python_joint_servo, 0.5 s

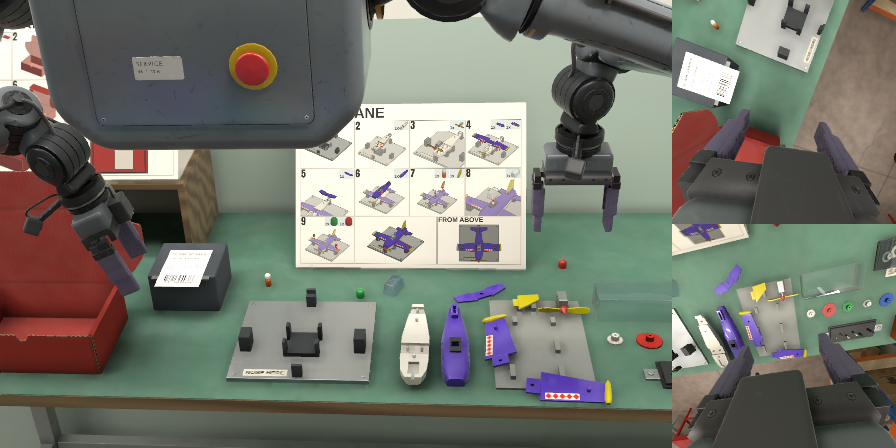R joints -4 70 -16 111 -79 -26 110, 312 -438 1011, 0 0 -100, 0 -100 0, 94. L joints -28 50 -8 131 -70 -36 30, 207 224 992, 6 -34 -94, -99 -17 0, 94. Torso joints 637. Base. Camera -936 -234 1737, 86 11 -50, 9 -99 -5
right.servo_j([-0.064, 1.219, -0.275, 1.929, -1.376, -0.448, 1.922])
right.gripper.move(0.094)
left.servo_j([-0.481, 0.864, -0.135, 2.289, -1.226, -0.634, 0.524])
left.gripper.move(0.094)
torso.move(0.637)
base.move(0.000, 0.000, 0.000)

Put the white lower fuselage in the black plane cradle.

right.servo_j([-0.065, 1.224, -0.273, 1.935, -1.377, -0.445, 1.927])
left.servo_j([-0.482, 0.867, -0.136, 2.292, -1.225, -0.633, 0.527])
torso.move(0.628)
